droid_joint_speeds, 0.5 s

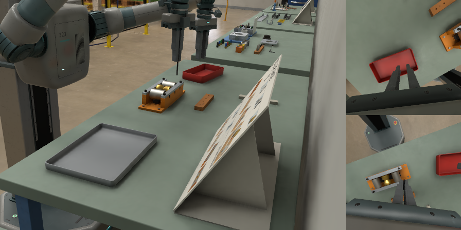R joints 139 -7 -125 87 -31 66 90, 522 117 147, 0 0 -100, 45 89 0, 4. L joints 106 59 -87 107 -76 104 -154, 543 362 107, -1 0 -100, -41 -91 1, 22. Torso joints 546. Base. Camera 986 -1111 467, -33 86 -39, 93 38 5

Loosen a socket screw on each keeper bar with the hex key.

[-0.09, 0.00, 0.05, -0.11, -0.08, 0.07, 0.88, 1.00, 0.00, 0.00, 0.00, 0.00, 0.00, 0.00, 0.00, 0.83, 0.001, 0.000, 0.000, 0.000]
